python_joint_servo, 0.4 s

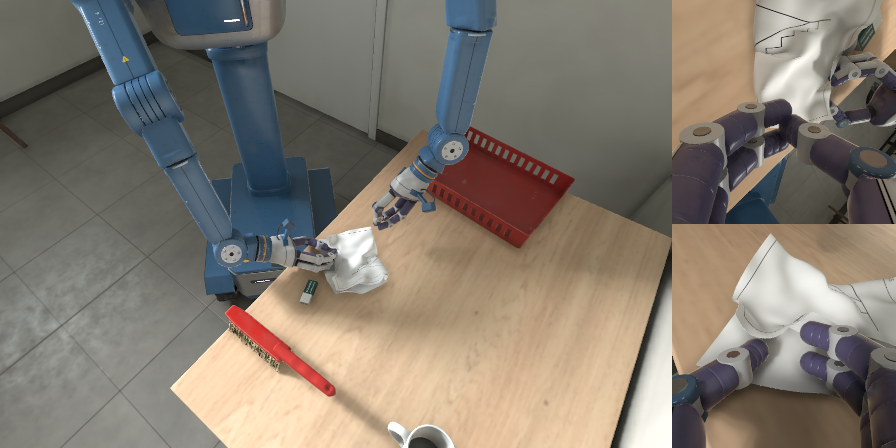R joints 67 -20 41 87 -56 -80, 488 184 18, -7 91 -40, 93 20 29, 21, tips 0 -19 145, 12 19 147, -12 19 146. L joints 110 44 95 42 -32 25, 462 313 85, 17 -58 -80, 22 -77 60, 0, tips 0 5 144, 12 -3 146, -12 -3 146. Torso joints 689. Camera 996 153 799, -60 6 -80, 13 99 -2
right.servo_j([1.176, -0.342, 0.719, 1.526, -0.979, -1.388])
right.gripper.move(0.021)
right.move_thumb(0.000, -0.019, 0.145)
right.move_index(0.012, 0.019, 0.147)
right.move_middle(-0.012, 0.019, 0.146)
left.servo_j([1.911, 0.766, 1.664, 0.740, -0.552, 0.428])
left.gripper.move(0.000)
left.move_thumb(0.000, 0.005, 0.144)
left.move_index(0.012, -0.003, 0.146)
left.move_middle(-0.012, -0.003, 0.146)
torso.move(0.689)

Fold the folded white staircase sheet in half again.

right.servo_j([1.165, -0.342, 0.704, 1.521, -0.970, -1.386])
right.gripper.move(0.024)
right.move_thumb(0.000, -0.022, 0.146)
right.move_index(0.012, 0.018, 0.147)
left.servo_j([1.813, 0.603, 1.611, 0.844, -0.489, 0.391])
left.move_thumb(0.000, 0.005, 0.143)
left.move_middle(-0.012, -0.002, 0.145)
